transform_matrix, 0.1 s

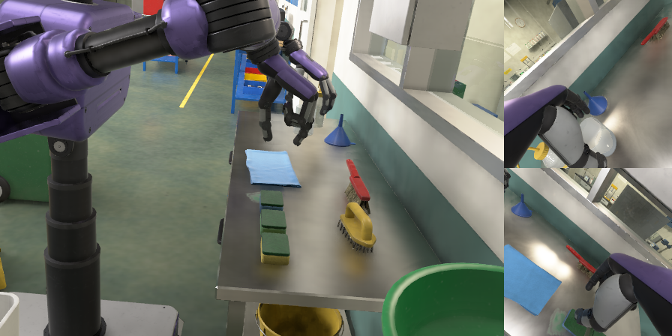R 644 -21 1058, -7 0 -100, 99 8 -7, 36, tips 26 38 218, 26 126 219, 11 76 130, -18 71 116, -37 68 104. L 795 688 983, -1 0 -100, -94 34 1, 125, tips 26 -6 218, 36 -156 219, 7 -159 219, -22 -159 213, -49 -165 188. Camera 522 -1350 1462, 3 93 -36, 100 0 9
right matrix: -0.080 0.994 -0.072 0.644 0.997 0.080 0.000 -0.021 0.006 -0.072 -0.997 1.058; gripper: 0.036; thumb: 0.026 0.038 0.218; index: 0.026 0.126 0.219; middle: 0.011 0.076 0.130; ring: -0.018 0.071 0.116; little: -0.037 0.068 0.104
left matrix: -0.340 -0.941 -0.005 0.795 -0.941 0.340 0.001 0.688 0.001 0.005 -1.000 0.983; gripper: 0.125; thumb: 0.026 -0.006 0.218; index: 0.036 -0.156 0.219; middle: 0.007 -0.159 0.219; ring: -0.022 -0.159 0.213; little: -0.049 -0.165 0.188

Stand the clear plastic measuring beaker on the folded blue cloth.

right matrix: -0.080 0.994 -0.072 0.644 0.997 0.080 0.000 -0.021 0.005 -0.072 -0.997 1.058; index: 0.026 0.126 0.220; middle: 0.010 0.076 0.130; ring: -0.018 0.070 0.115
left matrix: -0.339 -0.941 -0.002 0.794 -0.941 0.339 0.000 0.688 0.001 0.002 -1.000 0.966; gripper: 0.119; thumb: 0.026 -0.010 0.218; index: 0.036 -0.153 0.219; middle: 0.007 -0.154 0.219; ring: -0.022 -0.154 0.213; little: -0.049 -0.158 0.191
